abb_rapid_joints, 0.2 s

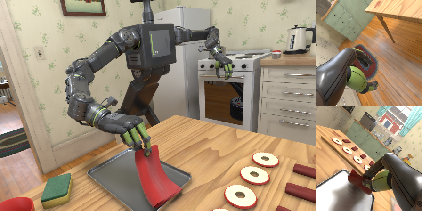R joints 23 67 -24 56 138 -41 -79, 536 -570 112, 47 15 -87, 83 26 49, 0, tips 16 34 126, 24 50 126, 7 50 127, -10 43 56, -22 42 51. L joints 87 75 -104 140 45 -58 61, 369 220 151, 0 0 -100, -95 30 0, 47, tips 15 -16 124, 24 -78 125, 6 -78 125, -10 -40 66, -21 -39 59. Torso joints 401. Camera 895 -858 383, -68 67 -31, 72 68 -10
T_ROB_R: MoveAbsJ [22.7,67.0,-23.5,55.6,138.3,-41.0,-79.3], vmax, fine, tool0;
T_ROB_R: g_MoveTo 0.5;
T_ROB_R: Set_thumb [16.1,34.2,125.7];
T_ROB_R: Set_index [23.8,49.7,125.5];
T_ROB_R: Set_middle [6.7,49.7,127.1];
T_ROB_R: Set_ring [-10.1,42.8,56.1];
T_ROB_R: Set_little [-22.0,41.8,50.6];
T_ROB_L: MoveAbsJ [87.4,75.4,-103.6,140.4,44.6,-58.4,60.5], vmax, fine, tool0;
T_ROB_L: g_MoveTo 47.1;
T_ROB_L: Set_thumb [15.1,-15.8,124.3];
T_ROB_L: Set_index [23.8,-77.7,125.4];
T_ROB_L: Set_middle [6.1,-77.9,125.2];
T_ROB_L: Set_ring [-9.9,-39.8,65.5];
T_ROB_L: Set_little [-21.5,-39.2,59.2];
Set_torso [400.6];

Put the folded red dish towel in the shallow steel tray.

T_ROB_R: MoveAbsJ [17.7,65.3,-19.9,52.9,140.7,-45.4,-85.8], vmax, fine, tool0;
T_ROB_R: g_MoveTo 0.0;
T_ROB_R: Set_thumb [17.0,54.9,118.7];
T_ROB_R: Set_index [21.3,41.4,122.4];
T_ROB_R: Set_middle [5.5,39.8,121.7];
T_ROB_R: Set_ring [-10.6,42.4,55.8];
T_ROB_R: Set_little [-21.6,41.8,50.5];
T_ROB_L: MoveAbsJ [87.5,75.4,-103.6,140.4,44.6,-58.4,60.6], vmax, fine, tool0;
T_ROB_L: g_MoveTo 47.5;
T_ROB_L: Set_thumb [15.3,-15.0,123.7];
T_ROB_L: Set_index [23.7,-77.6,125.5];
T_ROB_L: Set_middle [5.9,-78.2,125.1];
T_ROB_L: Set_ring [-9.9,-39.8,65.2];
T_ROB_L: Set_little [-20.9,-39.5,58.4];
